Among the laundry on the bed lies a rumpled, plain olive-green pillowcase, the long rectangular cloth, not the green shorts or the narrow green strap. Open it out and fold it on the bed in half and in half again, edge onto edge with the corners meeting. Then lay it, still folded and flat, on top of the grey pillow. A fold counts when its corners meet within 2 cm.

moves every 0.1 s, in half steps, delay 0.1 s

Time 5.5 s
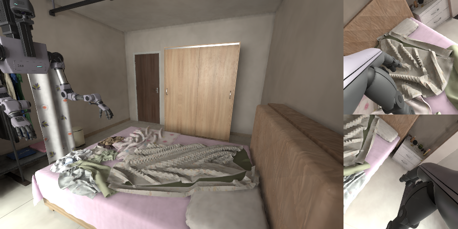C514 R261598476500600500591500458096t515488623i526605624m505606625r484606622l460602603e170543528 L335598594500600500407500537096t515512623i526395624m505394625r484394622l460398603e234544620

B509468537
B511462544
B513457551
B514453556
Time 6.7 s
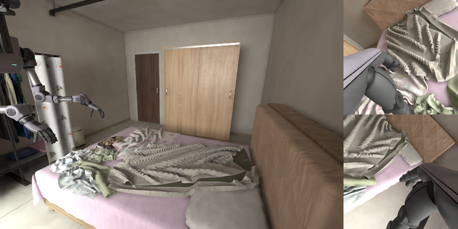C514 R306597458500600500600500509096t515488623i526605624m505606625r484606622l460602603e202543458 L311598597500600499401500485096t515512623i526395624m505394625r484394622l460398603e211544570

B522432581
B522432581
B522431582
B521433579
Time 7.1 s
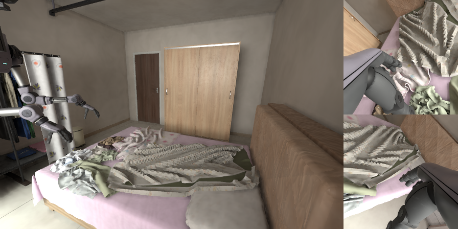C514 R329598459500600500594500533096t515488623i526605624m505606625r484606622l460602603e228543433 L300598595500600500408500462096t515512623i526395624m505394625r484394622l460398603e210544544

B520437574
B519440571
B517444566
B516448562
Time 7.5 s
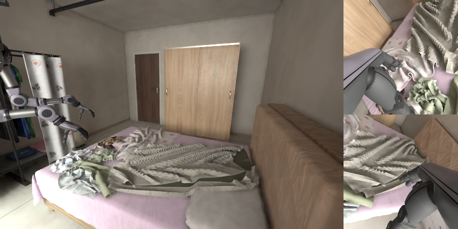C514 R350597464500600500584500554096t515488623i526605624m505606625r484606622l460602603e258543416 L291598590500600500419500442096t515512623i526395624m505394625r484394622l460398603e215544519

B514452557
B513456552
B511462544
B509469537
